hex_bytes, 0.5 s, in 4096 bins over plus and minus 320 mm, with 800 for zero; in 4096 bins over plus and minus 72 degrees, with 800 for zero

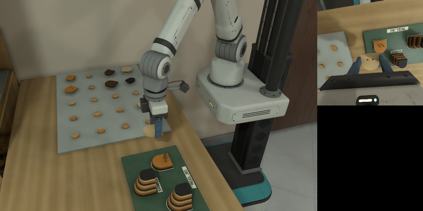R -10 579 691, 0 100 0, 25 0 -97, 53. Base. Camera 709, 0 58 81, 100 0 0

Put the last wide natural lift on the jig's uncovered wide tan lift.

8649038047F97F97C69CC800800800
